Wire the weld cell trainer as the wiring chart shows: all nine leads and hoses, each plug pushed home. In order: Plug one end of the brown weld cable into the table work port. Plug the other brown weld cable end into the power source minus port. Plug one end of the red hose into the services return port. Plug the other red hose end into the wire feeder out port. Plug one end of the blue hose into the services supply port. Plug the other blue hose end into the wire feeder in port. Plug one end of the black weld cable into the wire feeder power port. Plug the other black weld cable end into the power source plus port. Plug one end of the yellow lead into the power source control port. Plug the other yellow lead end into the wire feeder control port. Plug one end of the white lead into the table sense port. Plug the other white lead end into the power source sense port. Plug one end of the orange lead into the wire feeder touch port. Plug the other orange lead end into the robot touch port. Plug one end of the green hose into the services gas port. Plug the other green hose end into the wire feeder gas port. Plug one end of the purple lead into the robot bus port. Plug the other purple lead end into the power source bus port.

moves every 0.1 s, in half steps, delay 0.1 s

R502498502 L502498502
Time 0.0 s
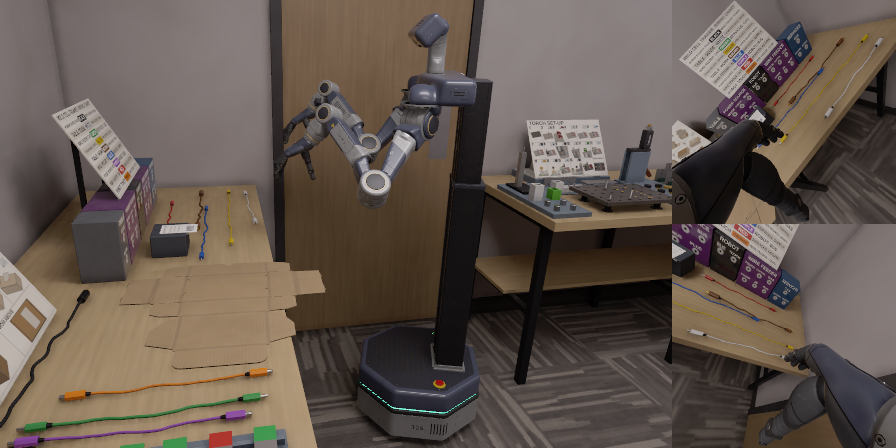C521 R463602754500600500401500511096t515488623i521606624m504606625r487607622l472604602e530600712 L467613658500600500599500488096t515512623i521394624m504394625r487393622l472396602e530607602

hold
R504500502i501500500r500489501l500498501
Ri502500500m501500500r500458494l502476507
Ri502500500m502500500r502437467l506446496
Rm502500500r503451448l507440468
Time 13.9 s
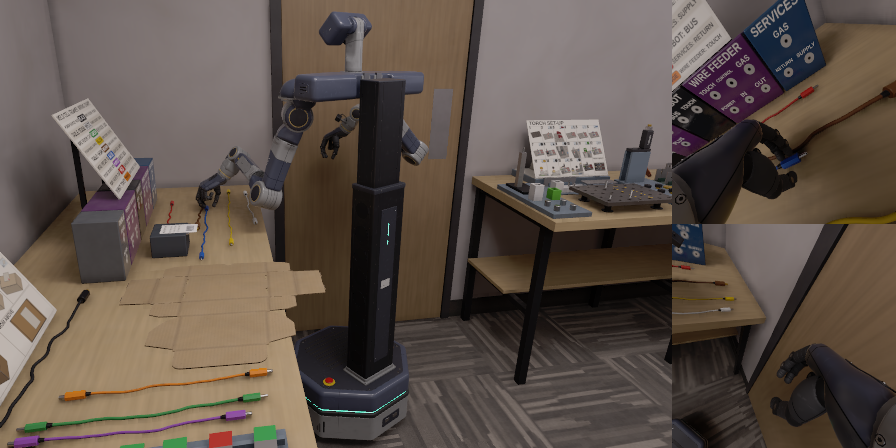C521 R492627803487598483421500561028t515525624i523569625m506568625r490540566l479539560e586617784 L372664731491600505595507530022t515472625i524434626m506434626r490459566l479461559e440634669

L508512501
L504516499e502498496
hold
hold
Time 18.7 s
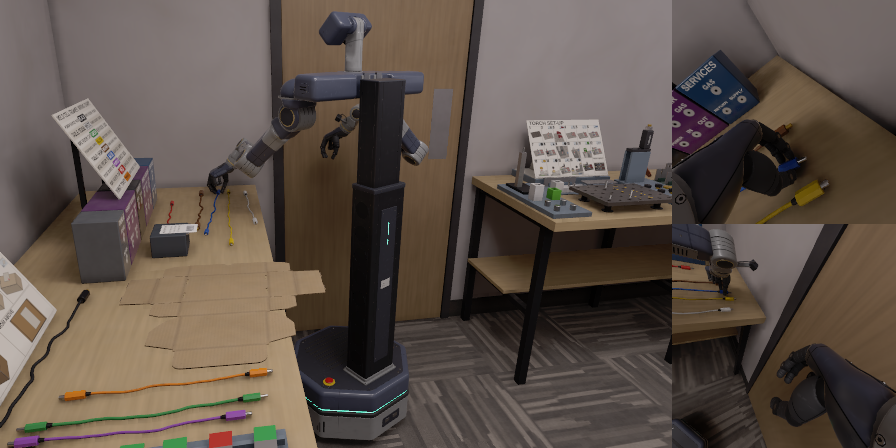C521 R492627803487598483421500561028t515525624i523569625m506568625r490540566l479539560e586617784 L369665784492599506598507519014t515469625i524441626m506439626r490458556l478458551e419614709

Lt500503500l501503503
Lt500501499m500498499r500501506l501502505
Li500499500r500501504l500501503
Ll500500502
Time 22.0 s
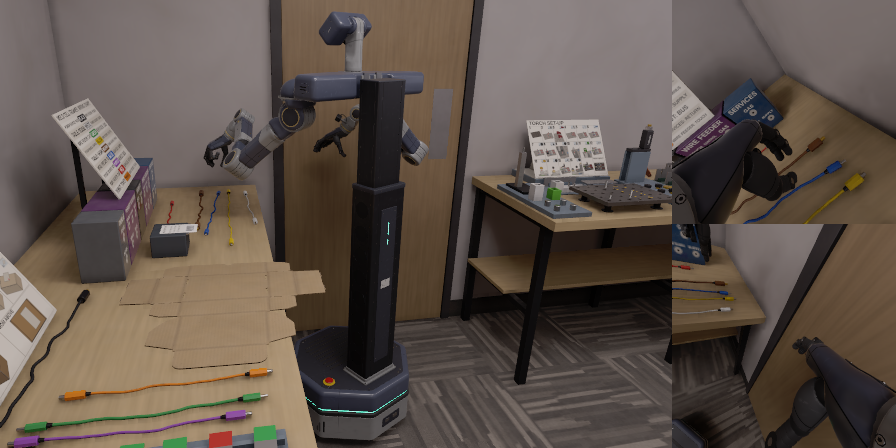C521 R492627803487598483421500561096t515464606i521630607m504630608r488631605l470623586e586617784 L374631767494599509600506504024t515473624i524434626m506434625r490460566l478461559e412613695

L543490377506550495500e558558373
L546490375505552493500t500502500i500499500m500499500e575552381
L546490375505552493500e589544401
L544490379505550493500i500499500m500498500e592536423
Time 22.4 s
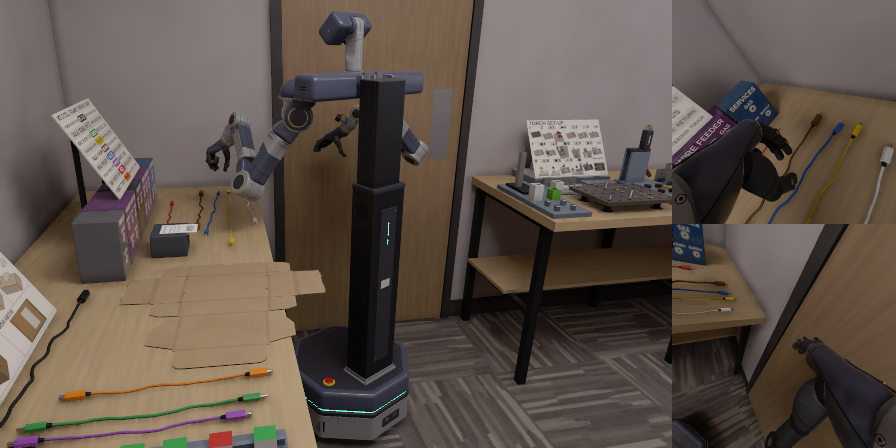C521 R492627803487598483421500561096t515464606i521630607m504630608r488631605l470623586e586617784 L384629741502599515594503467026t515474624i524433626m506433625r490460566l478461559e424626668

L541490384504548492500e583524443
L535490399502544493500t500501500i500499500e563514463
L529492420502536493500e541506474
L519496448500524494500e519502482
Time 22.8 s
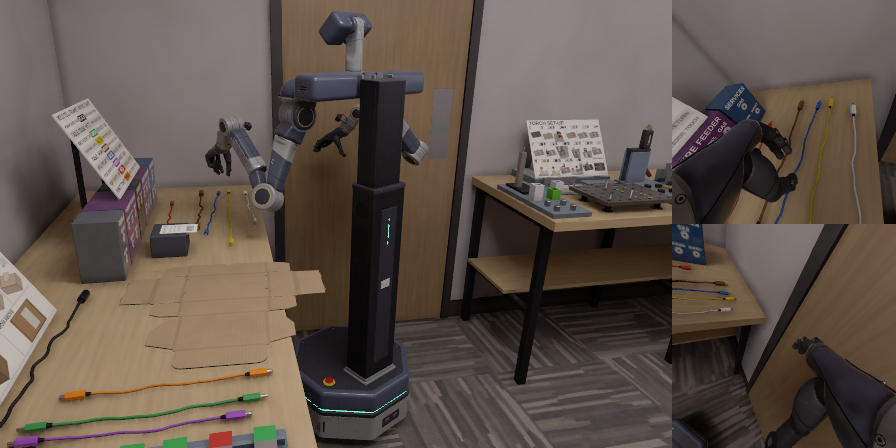C521 R492627803487598483421500561096t515464606i521630607m504630608r488631605l470623586e586617784 L393627718511598516578501438029t515475624i524432626m506431625r490460566l478461559e443632655

L508500475e505500490
hold
hold
hold
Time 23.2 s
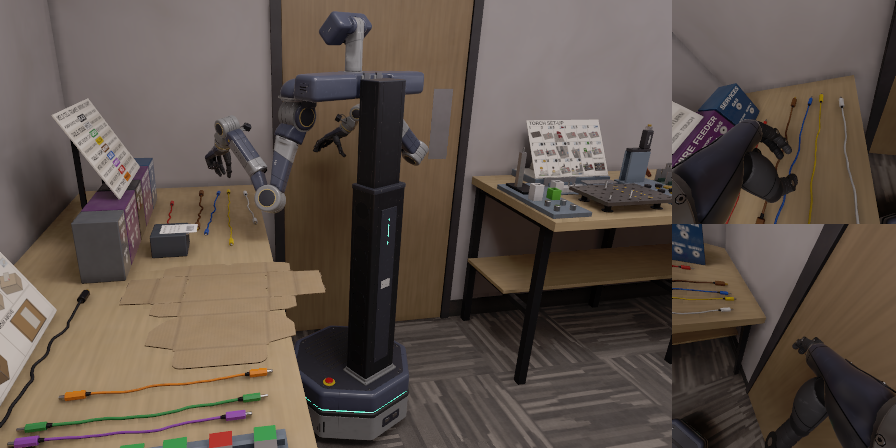C521 R492627803487598483421500561096t515464606i521630607m504630608r488631605l470623586e586617784 L394626713514598515574500432029t515475624i524431626m506431625r490460566l478461559e446632653

B498502501
B493506504
B485513509
B476520514
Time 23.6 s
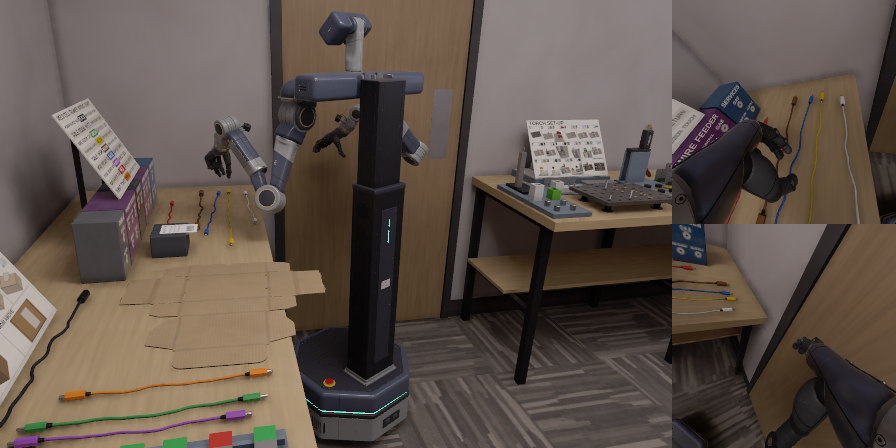C521 R491628801487598483420500560096t515464606i521630607m504630608r488631605l470623586e586617783 L394627710514598515574499433029t515475624i524431626m506431625r490460566l478461559e446632651

B468525518
B462530521
B457535524
B453538527
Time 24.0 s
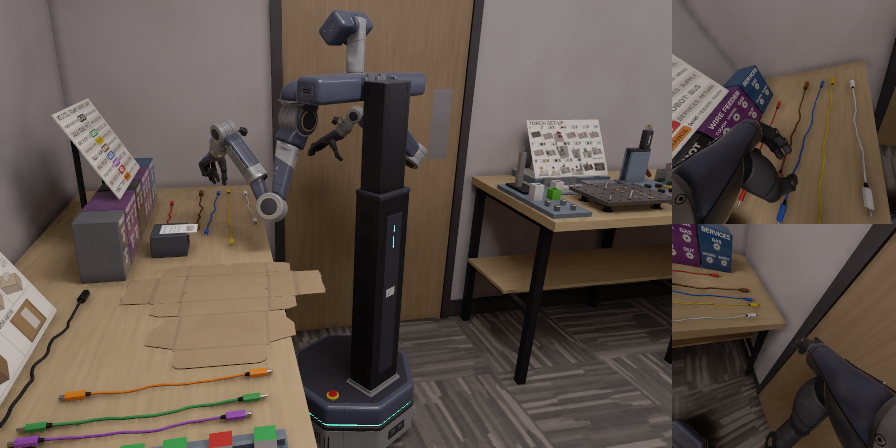C521 R487627779488598482417500556096t515464606i521630607m504630608r488631605l470623586e583617769 L395626683513598516578500437029t515475624i524431626m506431625r490460566l478461559e450632630

B450540528
B448541529
B448541529
B449540529
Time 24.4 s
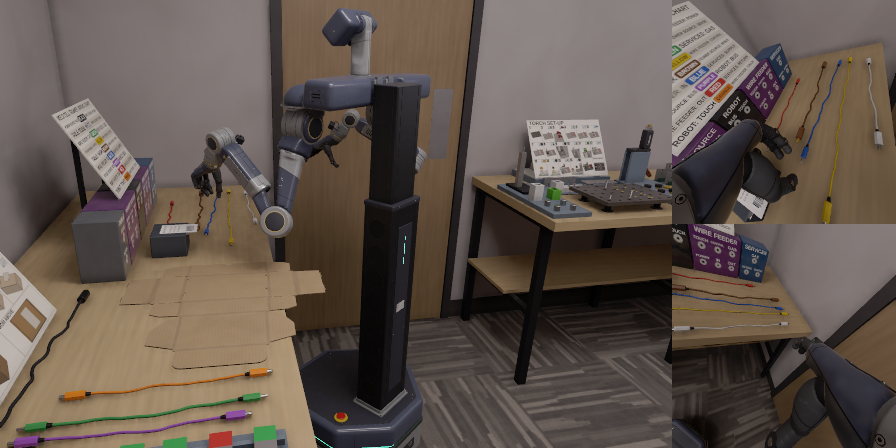C521 R482627747490598481412500548096t515464606i521630607m504630608r488631605l470623586e579617746 L399627644512598517583500444029t515475624i524431626m506431625r490460566l478461559e458632596

B452538527
B456535525
B462530522
B468526519
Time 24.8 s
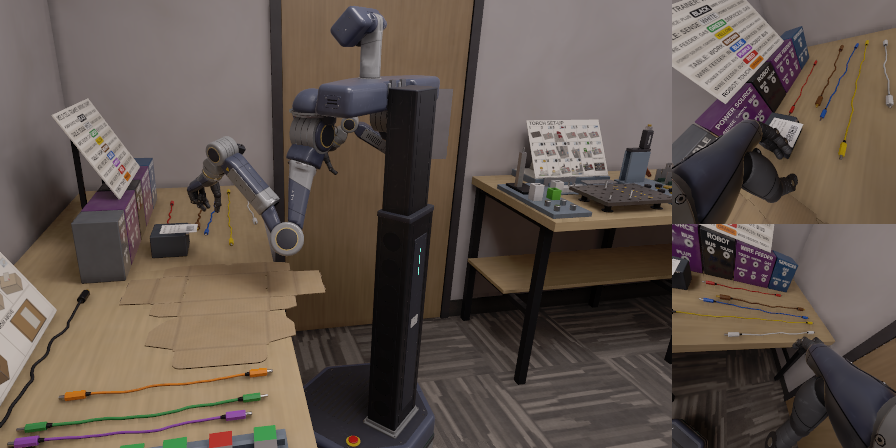C521 R481627718492598481409500541096t515464606i521630607m504630608r488631605l470623585e577617724 L406627608510598518587500451029t515475624i524431626m506431625r490460566l478461559e469632565

B475520514
B483514510
B491507505
B497505502
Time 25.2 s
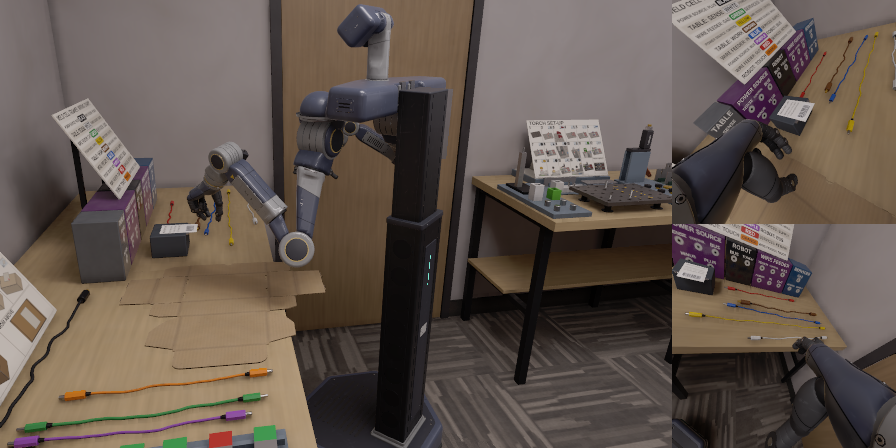C521 R481627703492598481407500537096t515464606i521630607m504630608r488631605l470624585e576617712 L411626590509598519589500455029t515475624i524431626m506431625r490460566l478461559e476632548

B499509503
B497518507
L499500492 B495527511
B493536514
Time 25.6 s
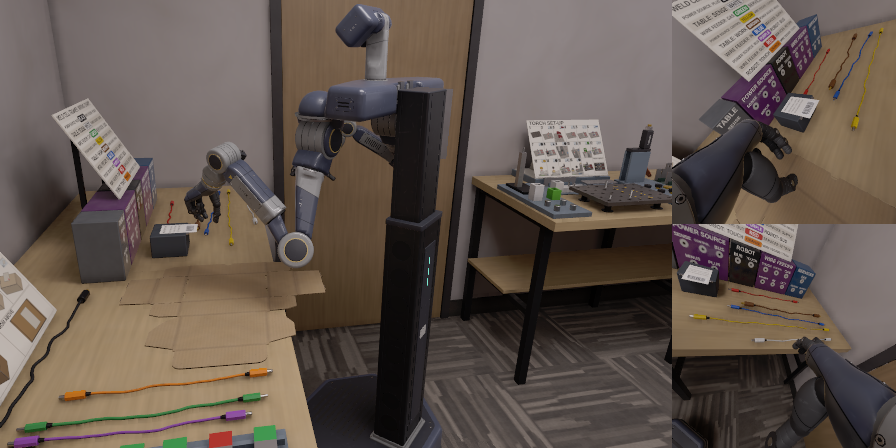C521 R478628700493598480407500536096t515464606i521630607m504630608r488631605l470624585e574617708 L410626586509598518590499456029t515475624i524431626m506431625r490460566l478461559e476632542

B491544517
B489551519
B488556522
B487560524
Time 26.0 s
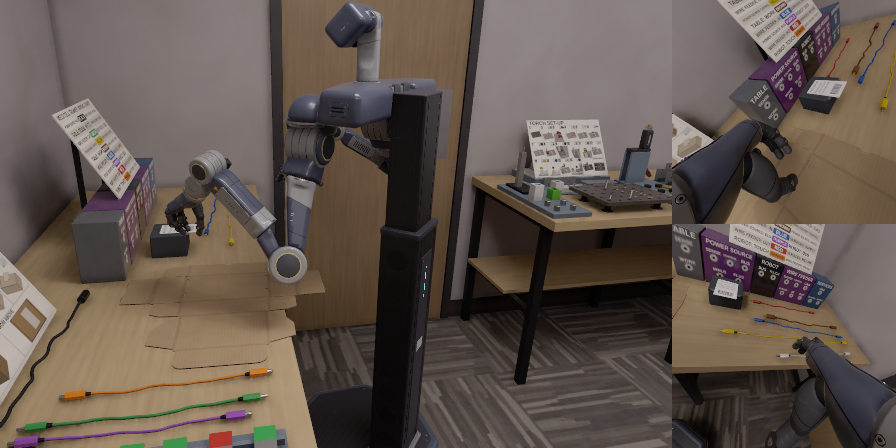C521 R466627675494598480405500531096t515464606i521630607m504630608r488631605l470624585e562617692 L404626558508598519592500461029t515475624i524431626m506431625r490460566l478461559e473632521

B486563525
B486565525
B486566525
B487565525
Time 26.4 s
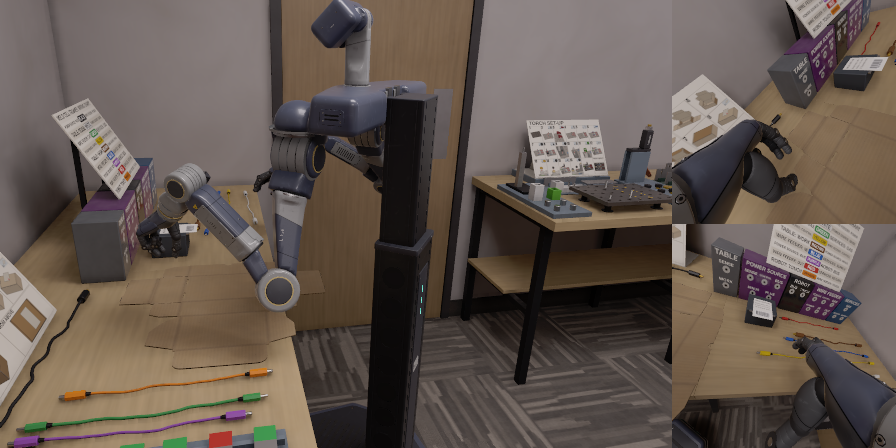C521 R452627642495598479403500523096t515464606i521630607m504630608r488631605l470624585e547617667 L399626521507598520595500468029t515475624i524431626m506431625r490460566l478461559e471632490

B487562524
B488557522
B489552520
B490546518
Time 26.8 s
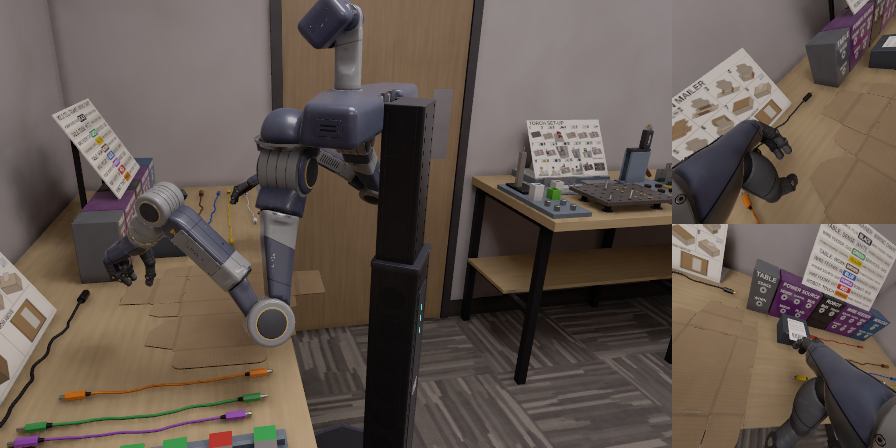C521 R441627610497598480401500516096t515464606i521630607m504630608r488631605l470624585e534617641 L397627485506598521597500475029t515475624i524431626m506431625r490460566l478461559e471632459

B492539516
B494531512
B496522508
B497512505
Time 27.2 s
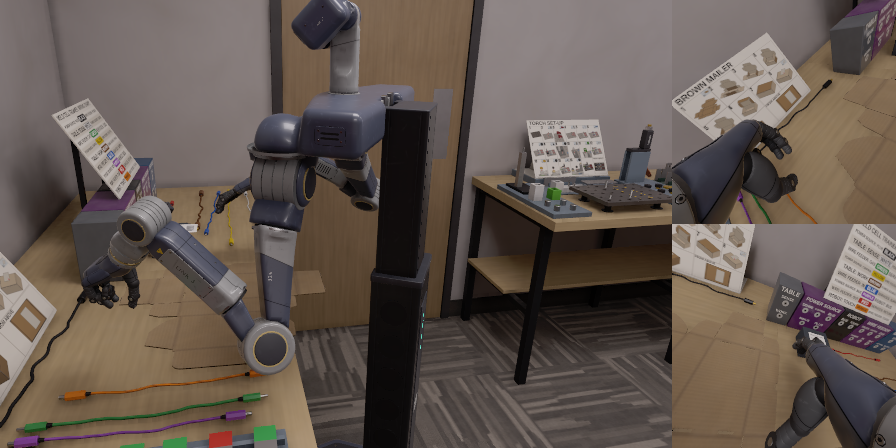C521 R436627590498598479401500512096t515464606i521630607m504630608r488631605l470624585e526617624 L397627463505598521598500480029t515475624i524431626m506431625r490460566l478461559e472632439

hold
hold
hold
hold
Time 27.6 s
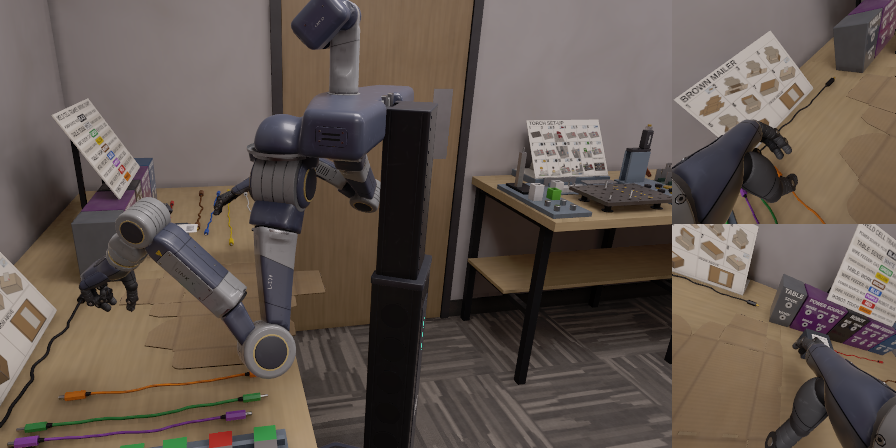C521 R435627589498598479401500511096t515464606i521630607m504630608r488631605l470624585e525617621 L398626462504598520598500480029t515475624i524431626m506431625r490460566l478461559e473632436

hold
hold
hold
hold
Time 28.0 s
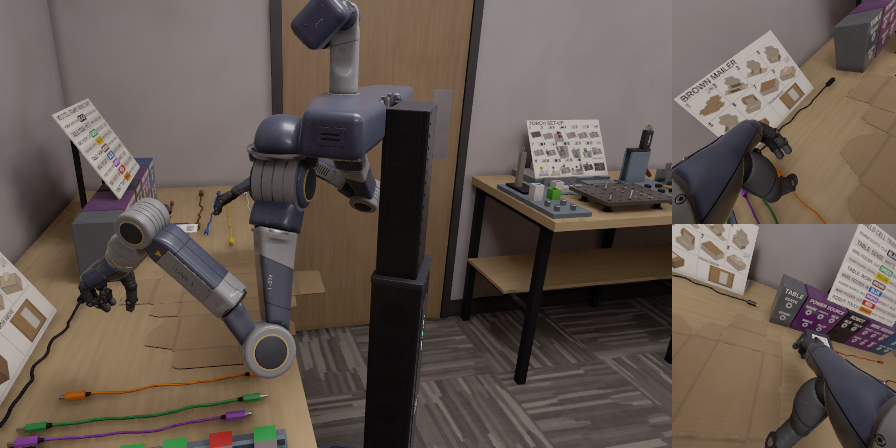C521 R435627588498598479401500511096t515464606i521630607m504630608r488631605l470624585e525617621 L398626461504598521598500480029t515475624i524431626m506431625r490460566l478461559e473632436

R480504515502514500500
R452508530504528499500
R428514544504540499500
R411518555506552499500
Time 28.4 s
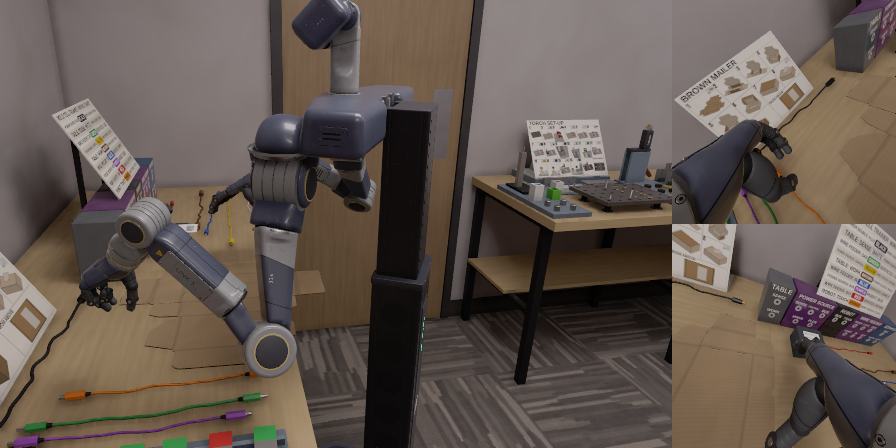C521 R428628593496598481403501525096t515464606i521630607m504631608r488631605l470624584e520617623 L398626461504598520598500480029t515475624i524431626m506431625r490460566l478461559e473632436

R403518562506558499500e401488514
R397518565506562497500e393478515
R393518566508564497500e386472506
R393520566508562497500e384468494
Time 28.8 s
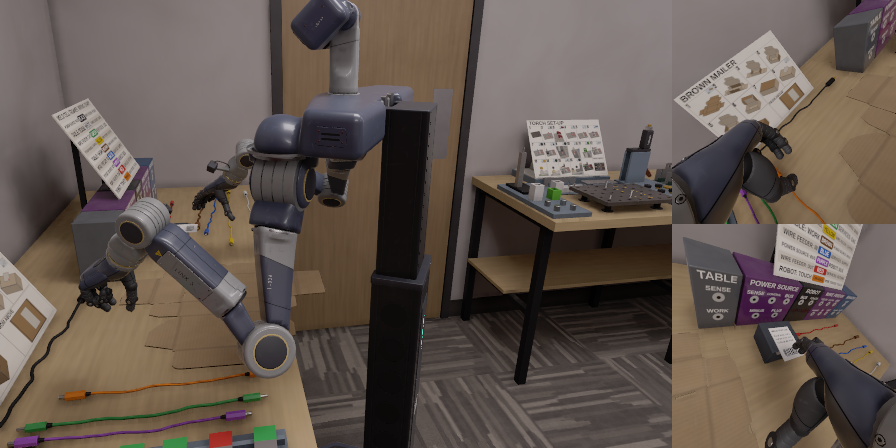C521 R405633607492599488424502564096t515464606i521630607m504631608r488631605l470624584e499615626 L398626461504598520598500480029t515475624i524431626m506431625r490460566l478461559e473632436

R397522563506560497500e386464484
R402522560506558497500e391460475
R413524554506552497500e402462467
R428528546504544497500e415464463
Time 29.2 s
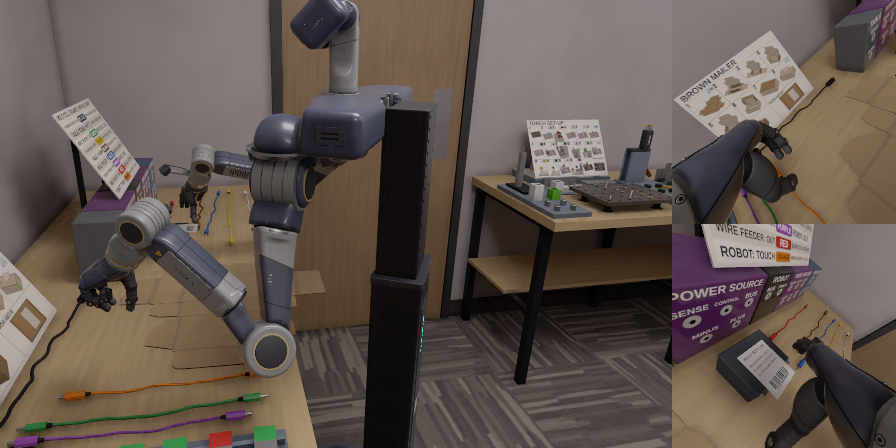C521 R383638621492600495459501591096t515464606i521630607m504631608r488631605l470624584e475607622 L397626461504598520598500480029t515475624i524431626m506431625r490460566l478461559e473632436

R449524534504532499500
R469516523502520500500
R484508513502510500500
R495504507502506502500
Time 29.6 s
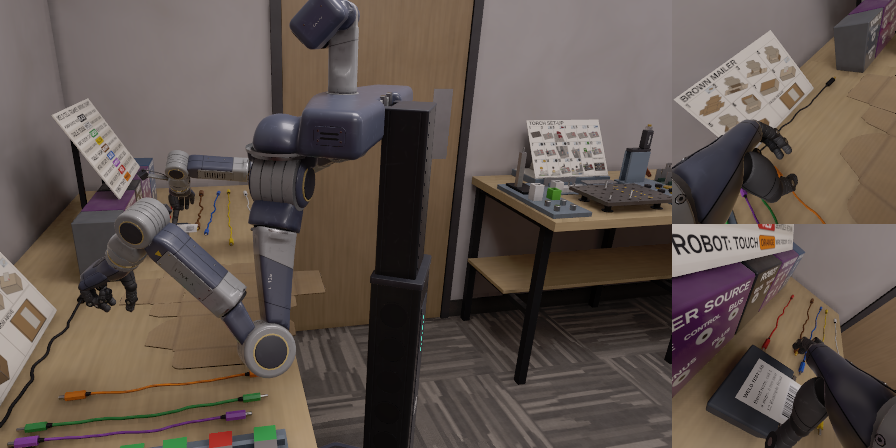C521 R372644627494600498479501598096t515464606i521630607m504631608r488631605l470624584e460601616 L397626461504598520598500480029t515475624i524431626m506431625r490460566l478461559e473632436

R499502504
R500500502500500500500
hold
R502498500
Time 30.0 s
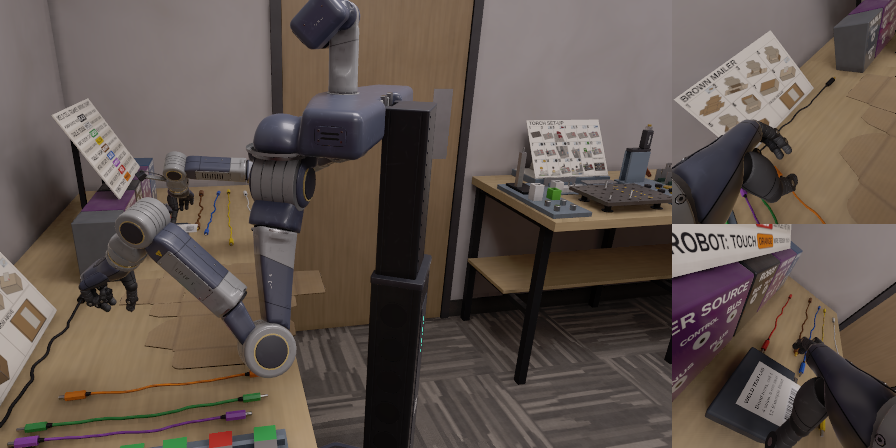C521 R372644628493600499480500598096t515464606i521630607m504631608r488631605l470624584e459600614 L398626461504598520598500480029t515475624i524431626m506431625r490460566l478461559e473632436

hold
hold
R493506497
R485514494
R481520493
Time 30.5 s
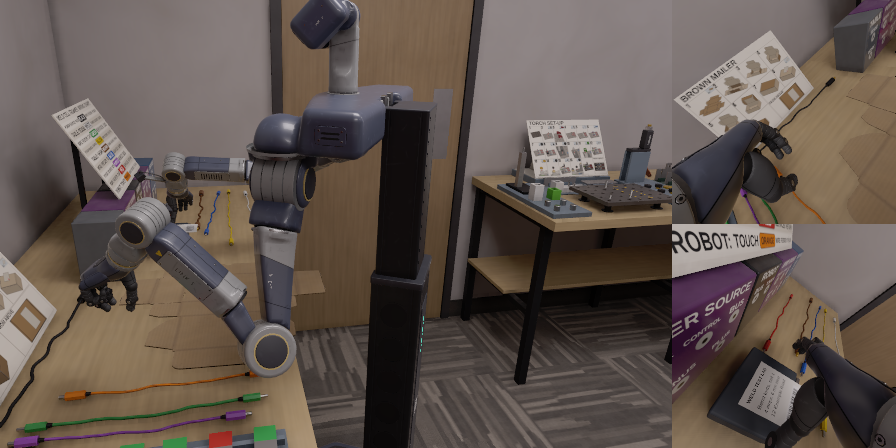C521 R370645628493600499480500598096t515464606i521630607m504631608r488631605l470624584e458600614 L398626461504598520598500480029t515475624i524431626m506431625r490460566l478461559e473632436

R483526493
R489530496
R493530497
R498524498
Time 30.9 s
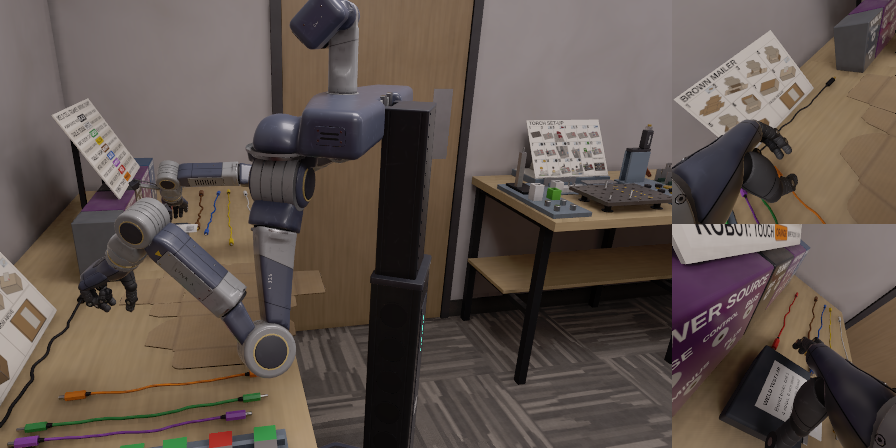C521 R367651627494600499480500598096t515464606i521630607m504631608r488631605l470624584e455600610 L397626461504598520598500480029t515475624i524431626m506431625r490460566l478461559e473632436

R502518500
R504510501
hold
hold
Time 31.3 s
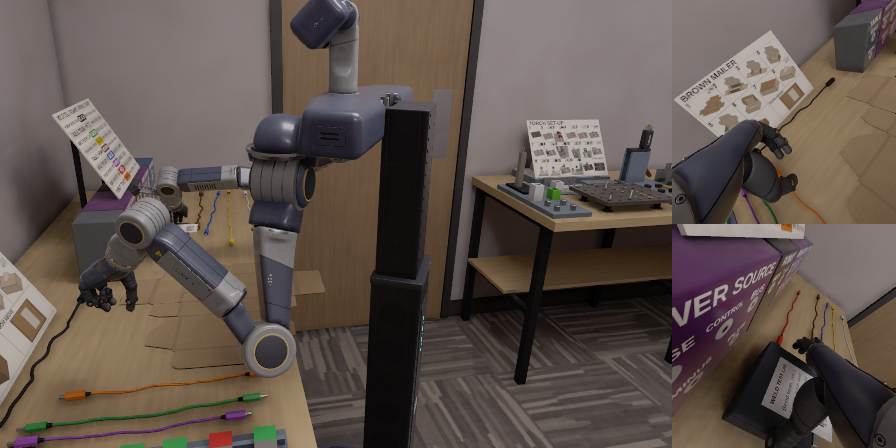C521 R366655626493600499480500598096t515464606i521630607m504631608r488631605l470624584e454601608 L398626461504598520598500480029t515475624i524431626m506431625r490460566l478461559e473632436

R502498500t500504504i500495504m500495504r500496504l501496505
Rt500505506i500494505m500494505r500495504l502495506
Ri500494505r500495505l502495505
Ri500495504m500495504r500494504l501495505
Rt500502502i500495504m500495504r500495504l501496504
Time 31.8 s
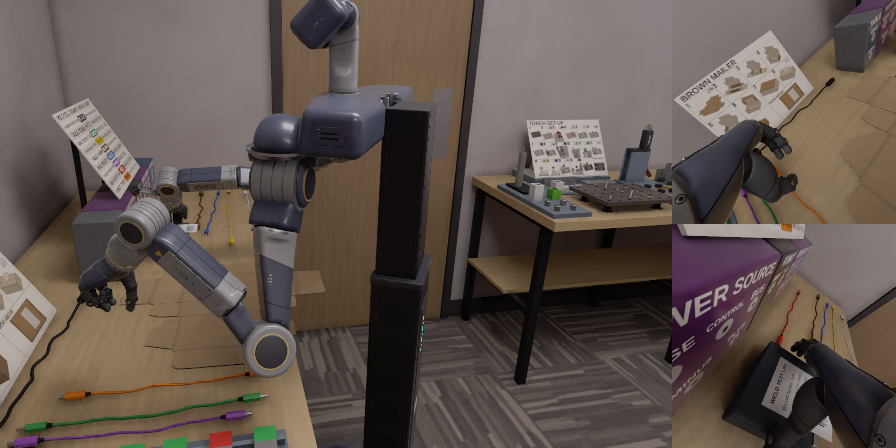C521 R366655626493600499480500598096t515468611i521624612m504625613r488626609l471619590e454601608 L397626461504598521598500480029t515475624i524431626m506431625r490460566l478461559e473632436

Rt500503502i500495504m500495504r500494504l500497503
Rt500504502i500495504m500495504r500495504l500495504
Rt500504502i500494504m500495504r500495504l500495504
Rt500504502i500493504m500494503r500495503l500495504
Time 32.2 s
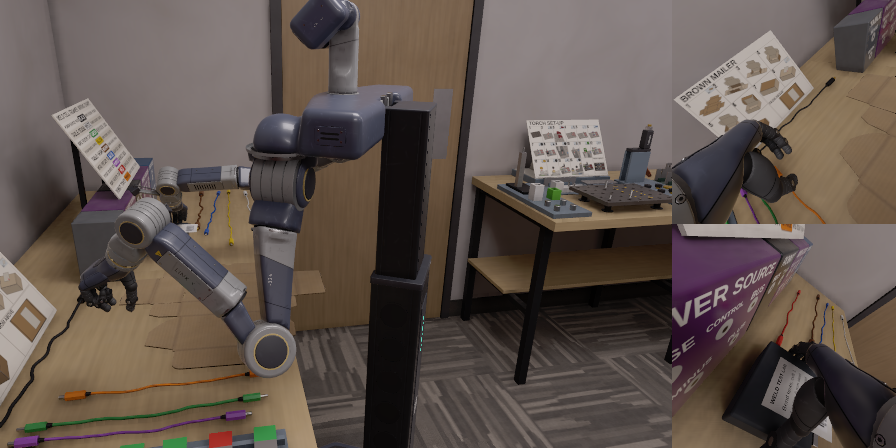C521 R366655626493600499480500598096t515472614i521618617m504619618r488619614l472614595e454601608 L398626461504598520598500480029t515475624i524431626m506431625r490460566l478461559e473632436

Rt500504503i500498501m500494503r500494503l500495504
Rt500504503m500494503r500495503
Rt500505503r500496503l500493504
Rt501506502i500494503m500499500r500499500l500497502
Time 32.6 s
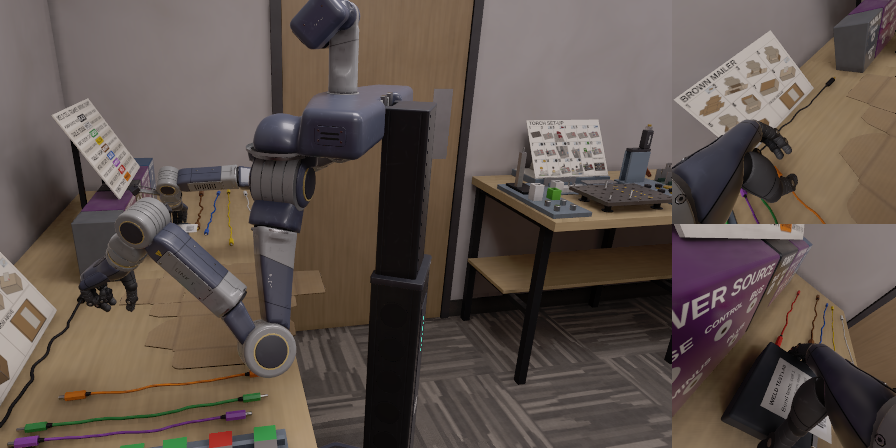C521 R366655627493600499480500598096t515477617i521616619m504613622r488613618l472609599e454601608 L398626461504598520598500480029t515475624i524431626m506431625r490460566l478461559e473632436

Rt501520506i500486505m500495500r500496501
Rt502534507i499479506m500489501r500493502
Rt502537507i499477506m500487502r500494502
Rt502537506i499476507m500485503r500493502l500496503
hold
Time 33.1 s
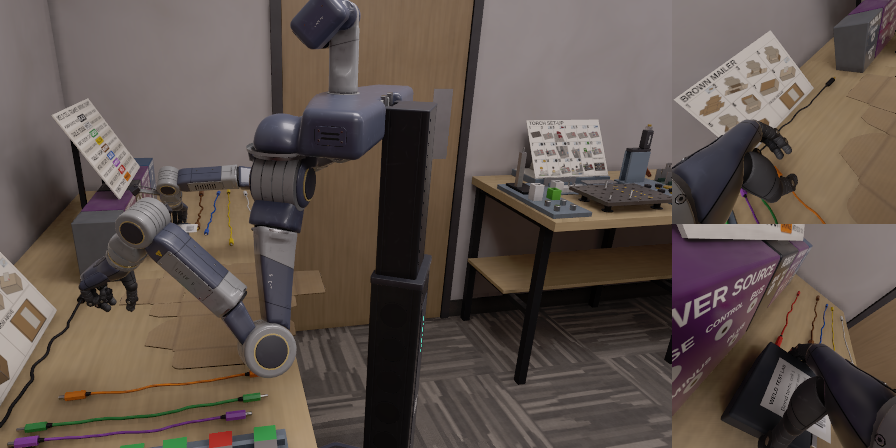C521 R366654627493600499480499598096t515482619i521613620m504612622r488612618l472608600e454601608 L398626461504598521598500480029t515475624i524431626m506431625r490460566l478461559e473632436

Rt501537505
hold
hold
R502500500
R502498500
